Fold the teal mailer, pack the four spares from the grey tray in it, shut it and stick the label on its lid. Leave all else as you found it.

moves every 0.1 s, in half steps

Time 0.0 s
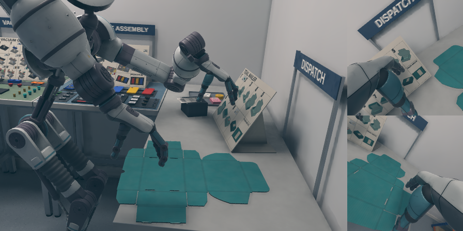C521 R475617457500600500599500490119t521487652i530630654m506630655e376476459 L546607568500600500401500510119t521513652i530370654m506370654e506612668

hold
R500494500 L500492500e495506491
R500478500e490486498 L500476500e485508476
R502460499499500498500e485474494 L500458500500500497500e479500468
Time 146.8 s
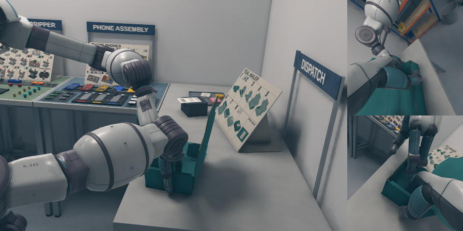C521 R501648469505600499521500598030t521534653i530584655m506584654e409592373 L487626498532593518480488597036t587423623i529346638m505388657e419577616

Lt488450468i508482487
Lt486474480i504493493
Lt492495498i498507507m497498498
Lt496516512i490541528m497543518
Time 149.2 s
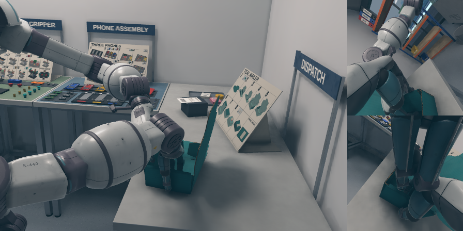C521 R501647472505600499530500595042t521527653i530590655m506590654e409593373 L485625472540589476497527596000t530445600i526440653m508446593e415590611

hold
L500500500
L501502502504506499500
L502508506511514494500
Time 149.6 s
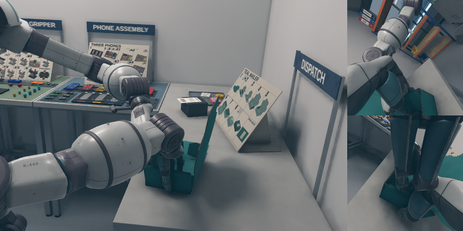C521 R501647473505600499530500595042t521527653i530590655m506590654e409593373 L485626472540588476499527596000t530445600i526440653m508446593e415589611

L502514509515522493500
Rm500499500 L499516511518524493500
L500514510515520493500
L499516506
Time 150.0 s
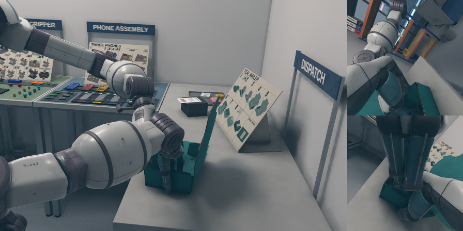C521 R501647472505600499530500595042t521527653i530590655m506590654e409593373 L486629474542588479515515598000t530445600i526440653m508446593e419584611

L500518503
L498520501
L500522503i499496502
L501530502503500500500
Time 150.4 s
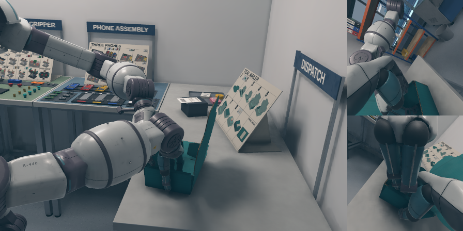C521 R500647472505600499530500595042t521527653i530590655m506590654e409593374 L485630475543588479517515597000t530445600i526441653m508446593e418585611

Rt501501500 L503536503i499497501
L503544503i500499500
L504548505
Li500498501
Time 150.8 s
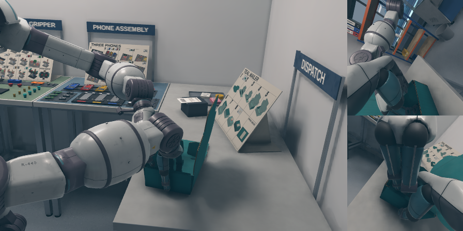C521 R500647473505600499530500595042t521527653i530590655m506590654e409593374 L485630475544587478517516597000t530445600i526439654m508446593e418586611

Li499497501
Rm501499499 L504548502i500499500
Li501504498
Rt501502499 Li501504499
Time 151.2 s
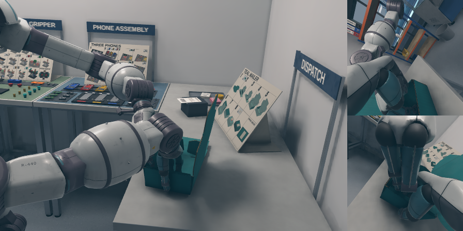C521 R500647473505600499530500595043t521527653i530590655m507590654e409593374 L485631475544587478517516597000t529446600i526439654m508446593e417586611

Li501504499
Rm499498500
Rt500502500
Rm499497500 L503538503
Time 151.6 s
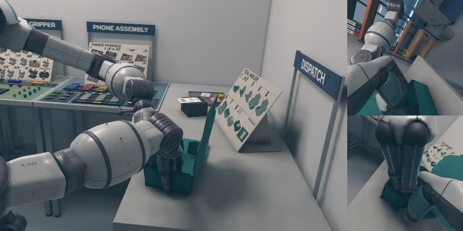C521 R500647473505600499530500595043t522527653i530590655m506590654e409593374 L485631475544587478517516597000t529446600i526439654m508446593e417586611

Rm500497499 L504524505e504494499
Ri500499500 L503510503
L501496502i501504499
L500490500
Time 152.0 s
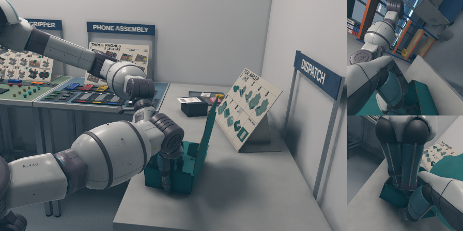C521 R501648472505600499530500595041t522528653i530590655m506589654e409593373 L485630475543588479517515598000t529446600i526440654m508446593e418584612

hold
L500496500i500499500
Rm500499500
R500504500t499502500 Li499498501
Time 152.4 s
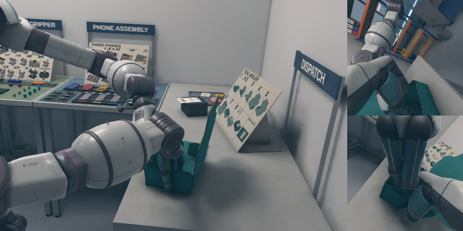C521 R501647472505600499530500595041t522528653i530589655m506589654e409593373 L486629476543588480517514598000t530446600i527442653m508446593e419584612

hold
Rt499501500 Li500501500
L500504497i500501500
hold
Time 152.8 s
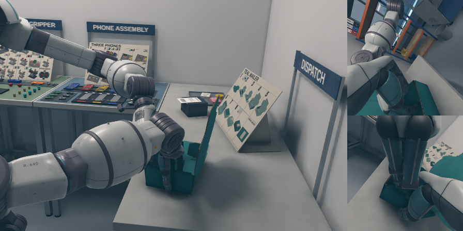C521 R501647472505600499530500595041t521528653i530589655m506589654e409593373 L486629475543588480517514598000t530446600i526440654m508446593e419583611

Rt500501500m500499500
hold
Rm500500501
Ri499496500m500501501
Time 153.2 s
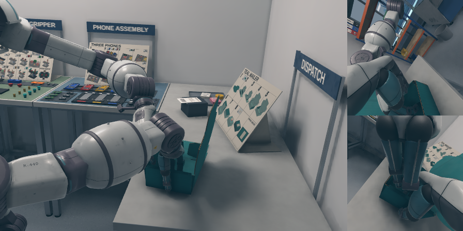C521 R501647472505600499530500595041t521528653i530589655m506589654e409593373 L486629475543588480517514598000t529446600i526440654m508446593e419584611

R497504500500496500500i499498500
R496504501500492500500t501512498i500492498m500496499
R496502498498494501500t502522495i500487497m500493498
R497502497t502526492i500483495m500491497
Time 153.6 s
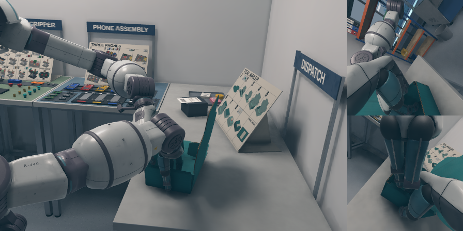C521 R500647472505600499526500596028t522536652i530584654m506586654e409593374 L486629475543588480517514598000t529446600i526440654m508446593e419584611

R500502497500498500500t501518494m500495498
Rt501513497i500485496m500495499
R500500500500500500500t501509499i500487497
Rt501508499
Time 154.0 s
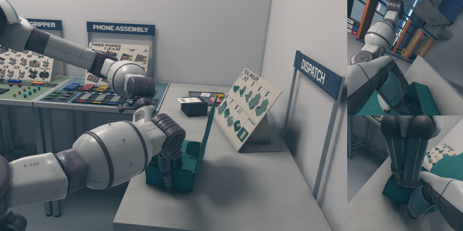C521 R500648472505600499526500597020t521540651i530581654m506582653e409593374 L486629475543588480517514598000t529446600i526440654m508446593e419584611

Rt501506499i499494499m500499500
Rt501503499i499497499m500501500
Rt501504499i499495499
R497502497t502513496i500489497m500496499
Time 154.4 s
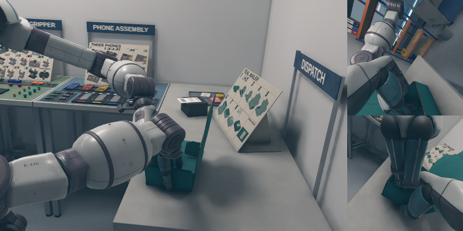C521 R500647472505600499526500597023t521539652i530581654m506583653e409593374 L486629475543588480517514598000t529446600i526440654m508446593e419584611

R498502494t503519493i500485495m500494498
R496500493t503519494
R498500494t502518494i499484495m500494498
Rt502517495
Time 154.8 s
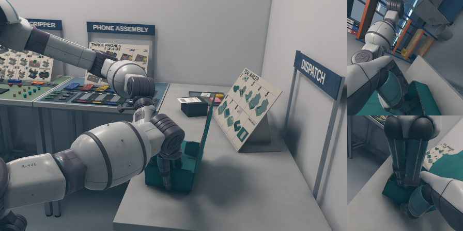C521 R500647471505600499526500597016t521543651i530578653m506580652e408593373 L486629475542588480517514598000t529446600i526440654m508446593e419584611

Rm500494498
Rt503517495m501494498
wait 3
R500502497
R499502496t503518494i500484495m500493498
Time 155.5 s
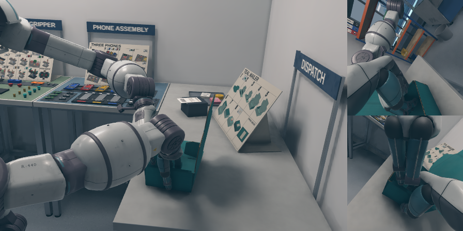C521 R500648471505600498526500597015t521543651i529578654m506579653e408593373 L486629475542588480517514598000t529446600i526440654m508446593e419584611

R498500494
hold
hold
hold
hold
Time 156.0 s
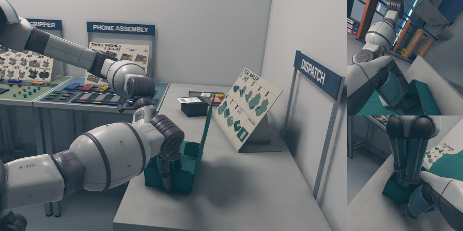C521 R499648470505600499526500597014t521543651i530577654m506579653e408593372 L486629475542588480517514598000t529446600i526440654m508446593e419584611

hold
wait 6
Rt501509498i500492498m500496499
Rt500499500i500499500m500499500
Ri500501500m500501500
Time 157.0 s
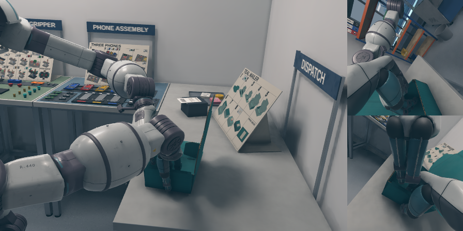C521 R499648470505600499526500597017t521541652i530578654m506579653e408593372 L486629475542588480517514598000t529446600i526440654m508446593e419584611

hold
Rt500502499
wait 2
Rt502505499i500495499
Rt503515496i500489497m500496499
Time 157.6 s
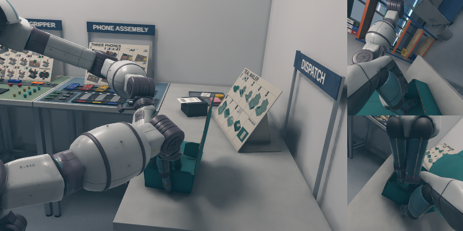C521 R499648470505600499526500597019t521540652i530579654m506580653e408593372 L486629475542588480517514598000t529446600i526440654m508446593e419584611

Rt503523493i500484495m500493498
hold
Ri499486495m500494498
Ri499485495m500493498
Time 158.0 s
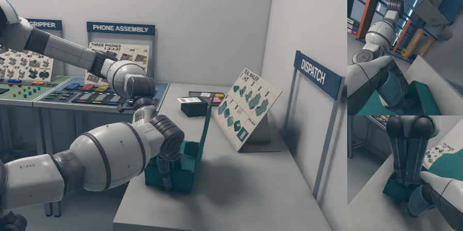C521 R499648470505600499526500597006t521548650i530574653m506576652e408593372 L486629475542588480517514598000t529446600i526440654m508446593e419584611

Rt502515495
Rt502515495m500494498
hold
Rt502515495i499486495m500494498
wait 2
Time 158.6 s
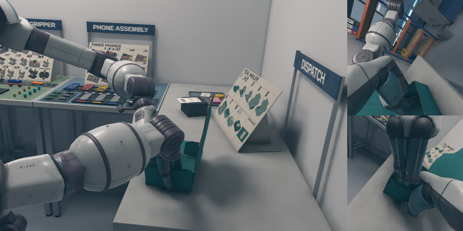C521 R499648470505600499526500597004t521549650i529573653m505575653e408593372 L486629475542588480517514598000t529446600i526440654m508446593e419584611

Rt502516494i500485495m501493498
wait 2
Rt502518494m500493497 L500506500500492500500
L501512502500486500500
L500516503
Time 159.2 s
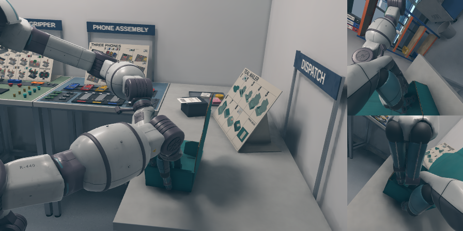C521 R499648470505600499526500597004t521549651i529573654m506574653e408593372 L486631475543588483511514598000t529446600i526440654m508446593e418585611

L501518504500496500500
L501526504
L503532503
L501540504
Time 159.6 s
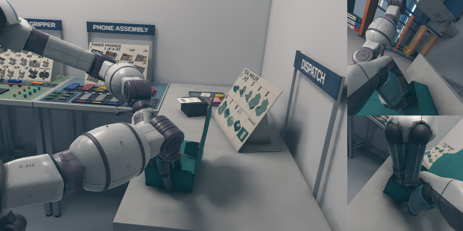C521 R499648470505600498526500597004t521549651i529573654m506574654e408593372 L486631475544588482510515598000t529446600i526439654m508446593e417586611

Rt502518493i500484494m501492496 L502542506
L502544506
L502546506
hold
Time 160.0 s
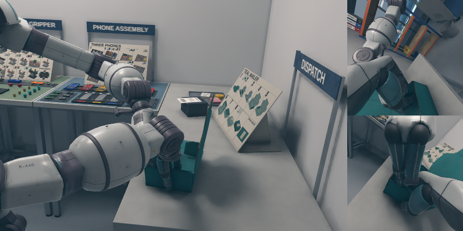C521 R499648470505600498526500597004t521549651i530573654m506574653e408593372 L486631475545587481510516598000t529446600i526439654m508446593e417587611

Li500502499
L502546506
hold
L502546506i501503499
hold
Rt501513495i500488495m500493497
Rt500504499i500496499m500498499
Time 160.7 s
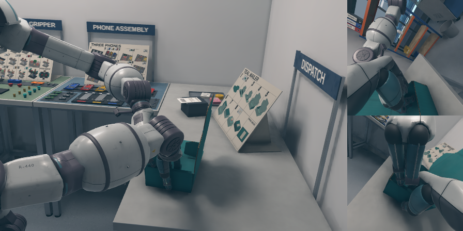C521 R499648470505600498526500596004t521549651i530573654m506574654e408593372 L486631475545587481510516598000t529446600i526440654m508446593e417587612

Rt500499500i500501500m500501500
R503496500
Rt501500500i500501500m500501500
Rt501500500
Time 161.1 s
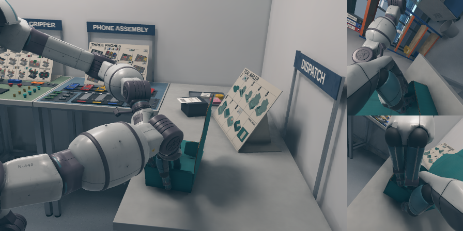C521 R499648470505600499526500597008t520547652i530575654m506576654e408593372 L486631475545587481510516598000t529446600i526439654m508446593e417587612

Rt500498500i500503500m500503500
Rt500492500i500505500m500506500
Rt501491501i500505500
Rt501493501i500503500m500502500
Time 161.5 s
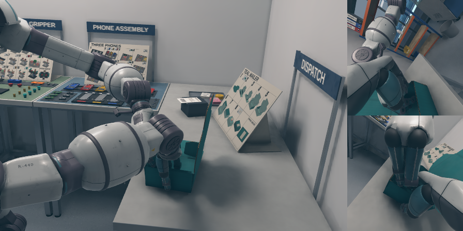C521 R499647470505600499526500597017t520542652i530579655m506581654e408593372 L486631475545587481510516598000t529446600i526439654m508446593e417587612

Rt501496501m500499500
Li501503498
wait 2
Rt500499500 Li500502499
Li500501499
R507504499
R510506500 Li500500499
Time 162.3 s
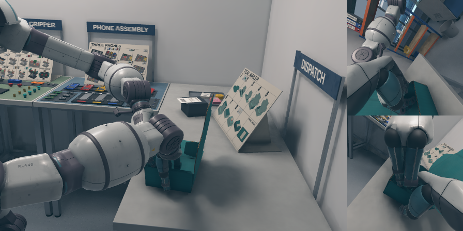C521 R499647470505600498526500597024t521536653i530581654m506581654e408593372 L486631475545587481510516598000t529446600i526440654m508446593e417587612

hold
Li500499500
hold
Li500498500
L504542505i500498500
L504534505505502503500i500498500
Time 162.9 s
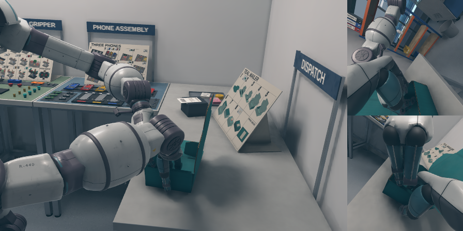C521 R500648470505600499526500597024t521536653i530581654m506581654e408593372 L486631475545587481510516598000t529446600i526439654m508446593e417587612

L503528503i500498500
L504520502i500498500
L503514500i500497500
L501508502
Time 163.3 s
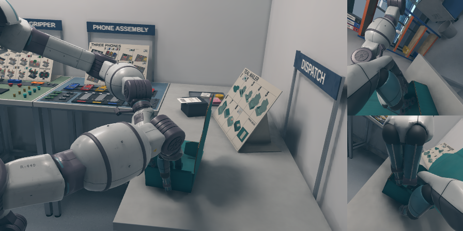C521 R500648470505600499526500597024t521536653i530581654m506581654e408593372 L486631475544588482511515598000t529446600i526439654m508446593e418586611

L501504502i500496500e503492500
L501502502e504490502
L501496502
L500490500i499494501
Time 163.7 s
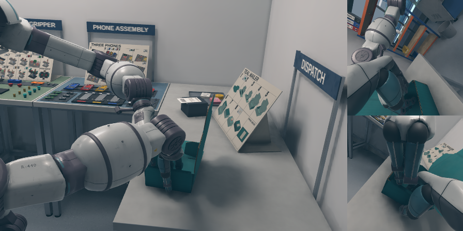C521 R500648470505600499526500597024t521536653i530581655m506581654e408593372 L486630476544588483511514598000t529446600i526439654m508446593e418585612

Ri500499500 L502480506
L504474517i499499500
Rt500503500i500498500 L509470534i500501500
Rt501506499i500496499m500499500 L514470548
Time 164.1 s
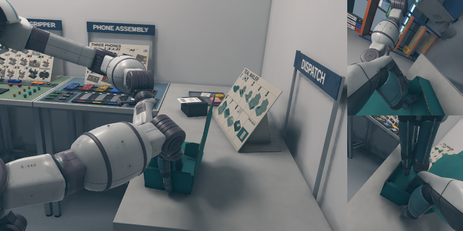C521 R500647470505600499526500597024t521536653i530580655m506581654e408593372 L487623481544588483511514598000t529446600i526440654m508446593e418581614

Rt501507499i500496499m500498500 L511480542i500501500
Rt500505499 L505494519
hold
Rt500501500
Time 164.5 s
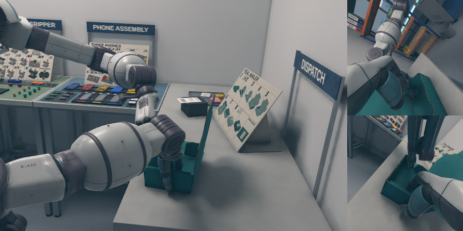C521 R500648470505600499526500597019t522539653i530579654m506580654e408593372 L489621485544588483511514598000t529446600i526440654m508446593e416579618

Rt500499500i500499500
L495510484
Ri499500500 L485522456500502500500
L480532444
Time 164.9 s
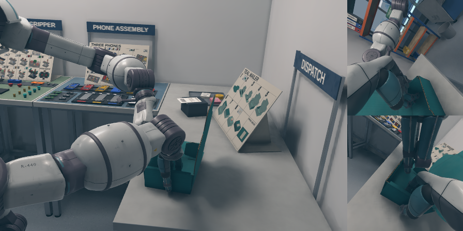C521 R500648470505600498526500597021t521537653i530579654m506579654e408593372 L487624479543588482512514598000t529446600i526440654m508446593e418581615

Rm500501500 L484532451
Rt500500501 L490530472
L494528489
L497522500
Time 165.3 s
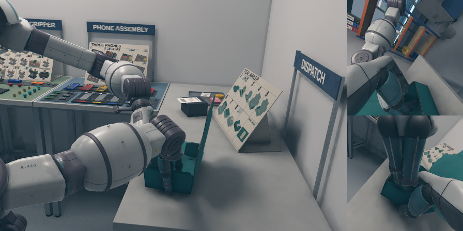C521 R500648470505600499526500597022t521537654i529579654m506580654e408593372 L485630474543588482512514598000t530446600i526440654m508446593e419585610

Rt500500499 L498518501
Rt500500499 L500516503
Ri501500500 L501520504
L501520504e500498503
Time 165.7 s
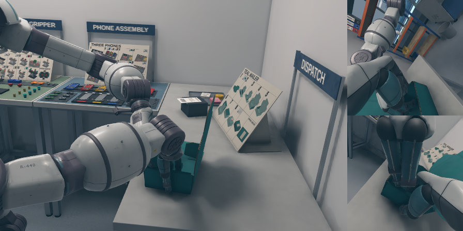C521 R500648470505600499526500597023t521537653i530580655m506580654e408593372 L485630474544588482512515598000t530446600i526439654m508446593e418586610

Li500502499e501498502
Rm500499500
Rt500501500 L503520503i501503499
Li501507498
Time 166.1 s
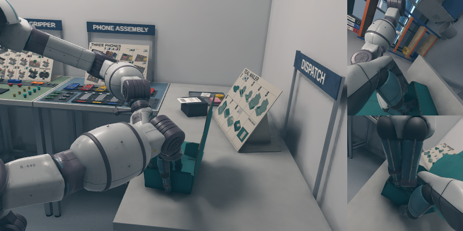C521 R500648470505600499526500597023t521537653i530580655m506580654e408593372 L484630474544588481512515598000t530446600i525438654m508446593e418585611

R503500503t500499500i500501500m500501500
R502500512500502500500t500494500i500505500m500505500 Li501504499
R503498516500504500500t500490500i500510500m500510500
R504500515t500491500i500510500m500509500
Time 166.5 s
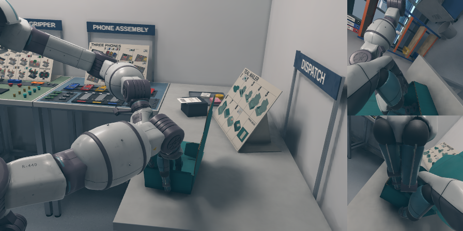C521 R500648472505600498527500596035t521530653i530585655m506586654e409593373 L485631474544588481512515598000t529446600i526440654m508446593e418585611

R506500511t501493500
R505502506t501495500
R503500503 Li501503499
hold
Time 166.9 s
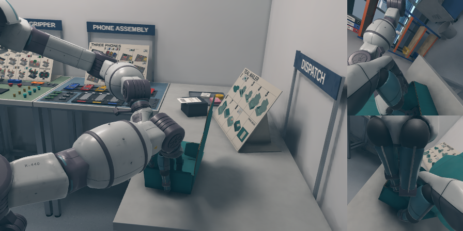C521 R500648473505600498528500596048t522522653i530591655m506591654e410594374 L485631474544588481512515598000t529446600i526440654m508446593e418585611

Rt500502500 Li501504499
R503502500
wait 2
Rt500502500
hold
Rt499503500
R500500500
hold
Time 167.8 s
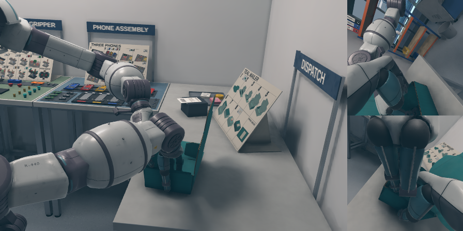C521 R500647473505600498528500596047t521524653i530591655m506592655e409593374 L485631474544588481512515598000t529446600i526440654m508446593e419585611

hold
Li501505498
L503526503
Rt501503500 L503532503
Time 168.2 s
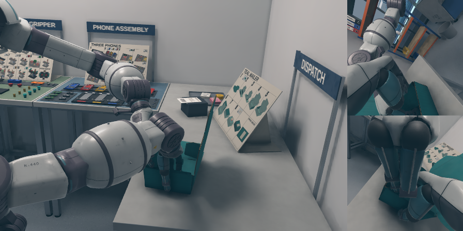C521 R500647473505600498528500596047t521524653i530591655m506592655e409593374 L485631473544588481512515598000t530446600i526441653m508446593e419585611

L504540505i501506498
L502546506i501507498
L502552506i501505498
L505554506i501504498
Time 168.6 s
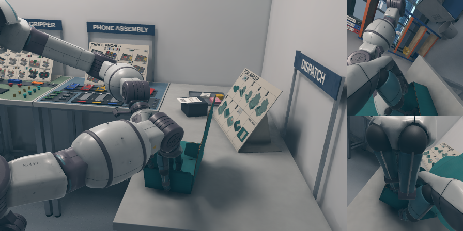C521 R500647473505600498528500596046t521525654i530592655m506592655e409593374 L484631473545587480512516598000t530446600i526441653m508446593e418586610

Rt501503499m500498500 L506558508
L505562509i501506498
Li500504499
Li501506498
